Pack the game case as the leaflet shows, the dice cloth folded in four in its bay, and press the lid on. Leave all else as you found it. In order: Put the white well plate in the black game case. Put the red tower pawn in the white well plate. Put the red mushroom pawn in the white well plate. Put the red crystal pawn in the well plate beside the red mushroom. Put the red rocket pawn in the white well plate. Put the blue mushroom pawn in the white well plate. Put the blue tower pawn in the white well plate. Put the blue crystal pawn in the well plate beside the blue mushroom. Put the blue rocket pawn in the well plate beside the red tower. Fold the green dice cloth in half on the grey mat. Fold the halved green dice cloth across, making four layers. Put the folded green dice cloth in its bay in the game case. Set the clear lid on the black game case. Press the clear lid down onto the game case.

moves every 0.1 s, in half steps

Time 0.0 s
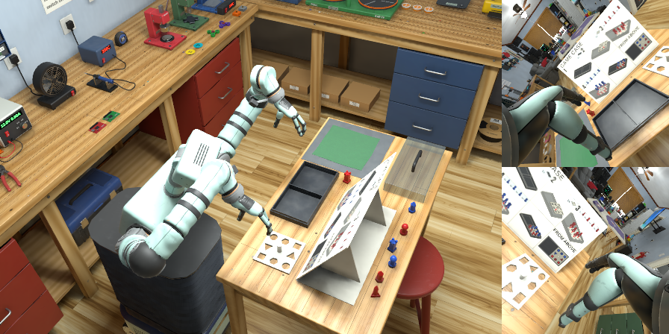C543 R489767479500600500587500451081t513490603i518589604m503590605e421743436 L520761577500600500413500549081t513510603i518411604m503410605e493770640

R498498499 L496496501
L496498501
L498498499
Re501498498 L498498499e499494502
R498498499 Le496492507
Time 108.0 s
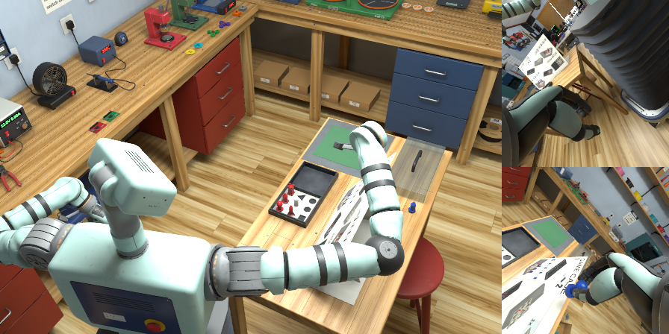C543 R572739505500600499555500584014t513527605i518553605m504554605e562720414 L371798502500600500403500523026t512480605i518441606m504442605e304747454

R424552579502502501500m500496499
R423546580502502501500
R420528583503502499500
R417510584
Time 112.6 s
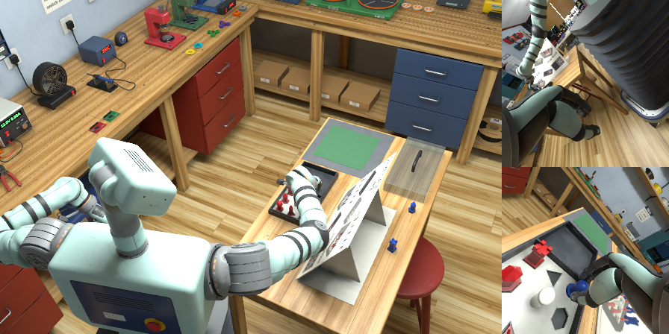C543 R539815549504600502559496580026t512520605i518558605m503559606e528756456 L371798502500600500403500523026t512480605i518441606m504442605e304747454

hold
R499486497
R493462495
R472444491500498500500
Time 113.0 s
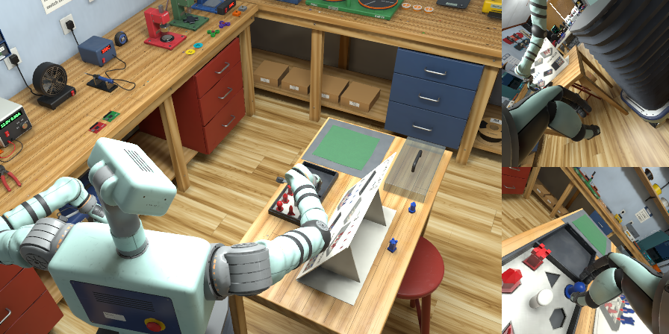C543 R539813549503600502559496580027t512520605i518559606m503559606e530755455 L371798502500600500403500523026t512480605i518441606m504442605e304747454

R434442479500492500500e520498485
R401446470499488502500e513504485
R389454464499484502500e502512490
R385462459499482502500
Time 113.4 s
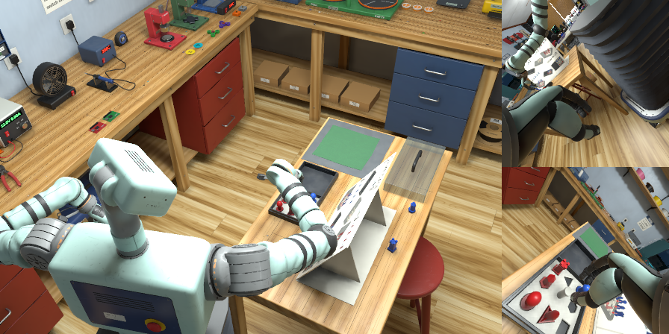C543 R519800543503600503552496585027t512520605i518559606m503559606e533756451 L371798502500600500403500523026t512480605i518441606m504442605e304747454

R383472451496482502500
R387480441496480502500
R396490428498480503500
R406498415498480503500e494528477
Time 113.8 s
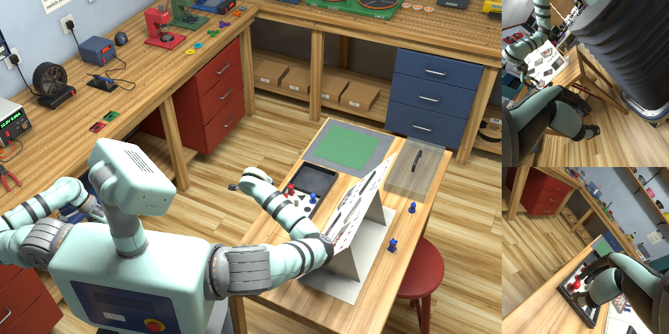C543 R495796529502600502539497592027t512520605i518559606m503559606e531762448 L371798502500600500403500523026t512480605i518441606m504442605e304747454

R415502405496482502500e496528471
R426504400496482502500e495532465
R436506402496484502500e495532462
R451508413496488502500e492528465
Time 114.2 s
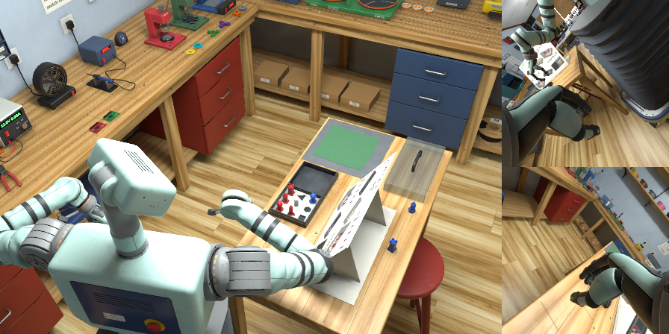C543 R478797508501600501527499596027t512520605i518559606m503559606e530769440 L371798502500600500403500523026t512480605i518441606m504442605e304748454

R465508434e492522473
R478508458499496502500
R491504482
R499500494
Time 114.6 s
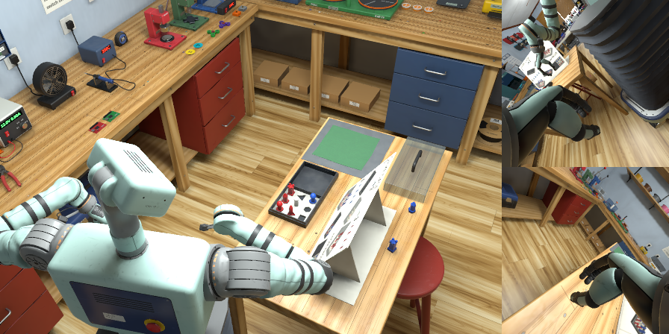C543 R473798498500600501523499597027t512520605i518559606m503559606e529772436 L371798502500600500403500523026t512480605i518441606m504442605e304748454

hold
hold
B499498500
B495488500
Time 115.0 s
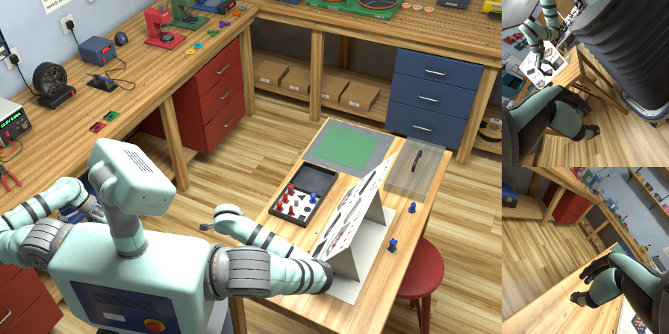C543 R473798498500600500523500597027t512520605i518559606m503559606e530772435 L371799502500600500403500523026t512480605i518441606m504442605e304747454

B490473500
B486461500
B483454499
B483453499
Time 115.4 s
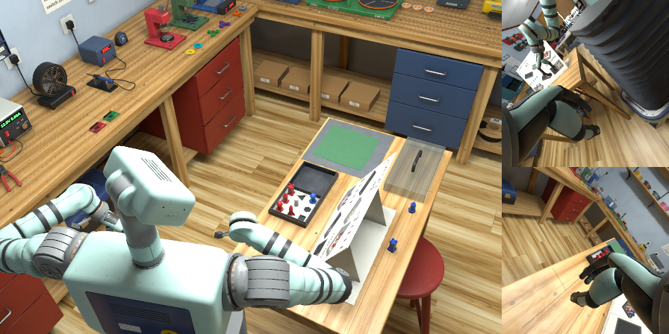C543 R484798491500600500523500597027t512520605i518559606m503559606e544772425 L382799494500600500403501524026t512480605i518441606m504442605e318747445

B485458500
B489470500
B494485500
hold
